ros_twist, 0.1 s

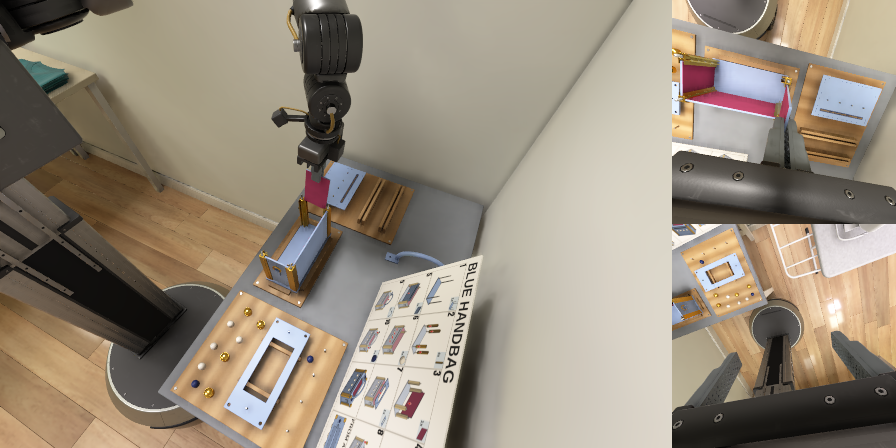R 336 -154 516, 0 0 -100, 0 -100 0, 110. L 392 449 236, -11 -1 -99, -11 99 0, 2. Camera 676 56 735, -29 50 -82, 85 53 2

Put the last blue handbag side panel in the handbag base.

right_twist: {linear: {x: 0.000, y: 0.000, z: 0.000}, angular: {x: 0.00, y: 0.00, z: 0.00}}
right_gripper: {position: 0.110}
left_twist: {linear: {x: -0.023, y: -0.010, z: -0.038}, angular: {x: -0.01, y: -0.21, z: 0.00}}
left_gripper: {position: 0.001}
